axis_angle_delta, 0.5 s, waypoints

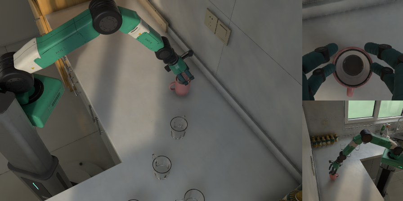R 456 -570 130, 30 -42 -86, -82 -57 -1, 38, tips 18 -29 146, 18 25 145, -18 36 146, -18 -36 146. Camera -488 -673 1203, 57 17 -81, 28 -96 0

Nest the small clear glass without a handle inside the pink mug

position: -0.3 0.2 2.0; rotation: -0.22 0.69 -0.68 0.7; gripper: 8.7; thumb: 0.0 -2.4 0.1; index: 0.0 2.7 0.2; middle: 0.0 1.7 0.0; ring: 0.0 -1.6 0.0
